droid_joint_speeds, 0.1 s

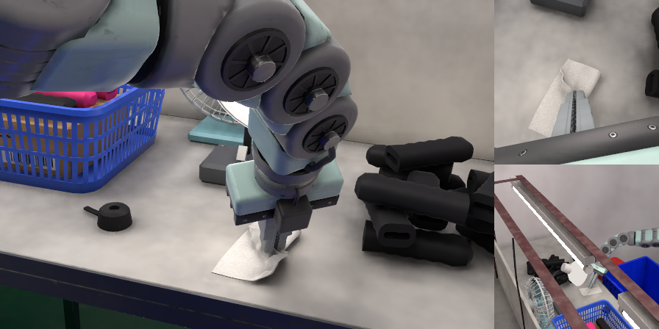R joints 19 8 19 14 62 -22 -78, 594 -317 26, 51 12 -85, 47 -87 16, 3. Torso joints 371. Camera 48 -402 355, 90 20 -39, 25 -97 6

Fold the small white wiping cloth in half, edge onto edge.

[-0.03, -0.14, 0.04, 0.15, -0.07, 0.13, 0.25, 0.95, 0.000]
